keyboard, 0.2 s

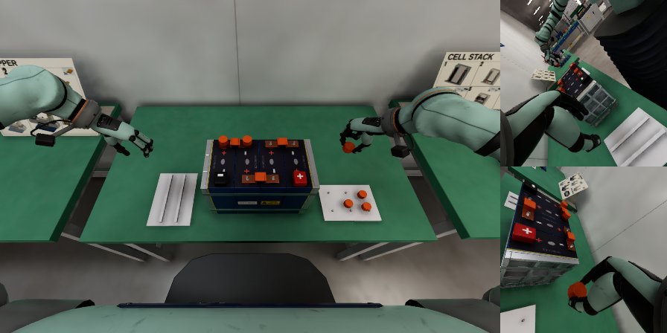R 273 440 350, 1 100 0, -67 1 74, 13, tips 13 21 104, 13 56 105, 5 37 53. L -294 422 315, 0 100 0, -100 0 -1, 38, tips 13 -14 104, 18 -65 105, 3 -65 105. Base. Head 0 54. Camera 704, 0 84 54, 100 0 0

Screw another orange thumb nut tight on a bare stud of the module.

R> a43 r8 w10 q1 x13
